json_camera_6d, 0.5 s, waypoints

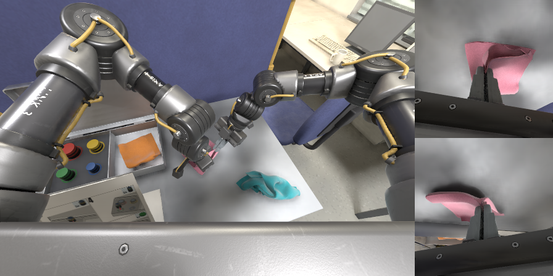R 39 40 625, -47 68 57, 63 71 -32, 3. L -21 84 598, 10 34 93, -62 -72 33, 3. Base. Head 0 56. Camera 597, 0 -56 -83
{"right": {"position": [0.039, 0.040, 0.625], "rotation": [0.621, -0.207, 0.756, 0.630, 0.706, -0.325], "gripper": 0.003}, "left": {"position": [-0.021, 0.084, 0.598], "rotation": [-0.782, 0.609, -0.136, -0.615, -0.717, 0.328], "gripper": 0.003}, "base": [0.000, 0.000, 0.000], "head": [-0.002, 0.981]}

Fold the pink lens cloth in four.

{"right": {"position": [0.042, 0.051, 0.634], "rotation": [0.626, -0.204, 0.753, 0.631, 0.700, -0.335], "gripper": 0.002}, "left": {"position": [-0.019, 0.095, 0.608], "rotation": [-0.787, 0.602, -0.138, -0.609, -0.718, 0.337], "gripper": 0.006}, "base": [0.000, 0.000, 0.000], "head": [-0.002, 0.981]}
